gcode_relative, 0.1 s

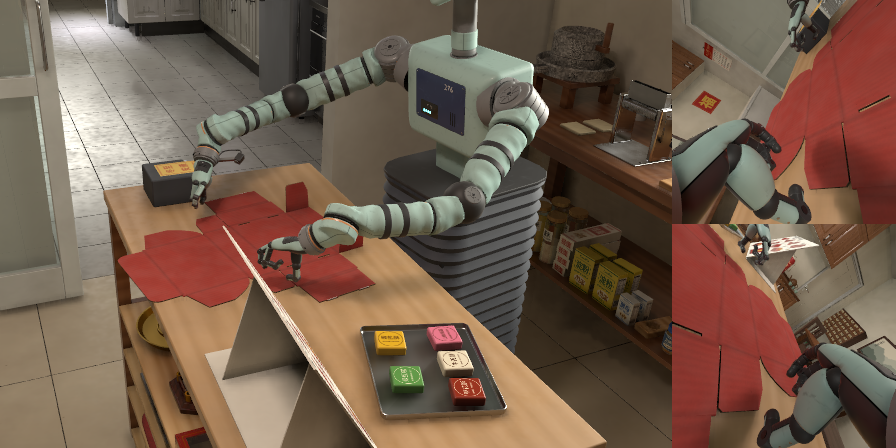R 693 -189 38, 25 11 -96, 62 74 25, 29, tips 13 11 91, 13 68 92, 5 36 62. L 689 186 39, 24 -12 -96, -56 79 -24, 28, tips 13 -11 91, 13 -68 91, 5 -36 63. Base. Camera 1390 1385 877, -51 -73 -46, -83 56 5

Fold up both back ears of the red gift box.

T1 G91 G1 X-0.3 Y0.0 Z0.3 A0.0 B0.0 C0.0 S28.3
T2 G91 G1 X0.0 Y0.0 Z0.0 A0.0 B0.0 C0.0 S28.0
